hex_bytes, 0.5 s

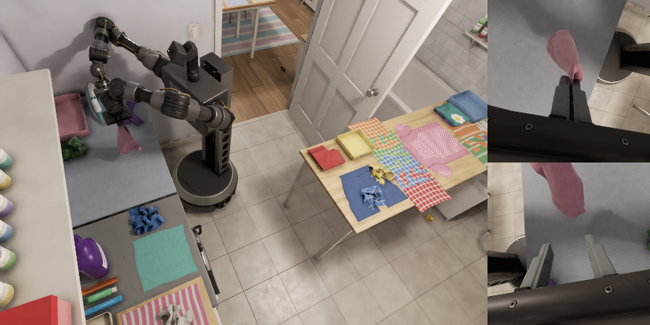R -616 1159 1094, 29 77 -56, -89 0 -46, 44. L -497 1059 897, -13 97 23, 87 0 50, 2. Base. Camera 2238, 8 83 56, 100 -9 0

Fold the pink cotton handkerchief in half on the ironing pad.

80080080080080080098C800800800800800800F93800800800
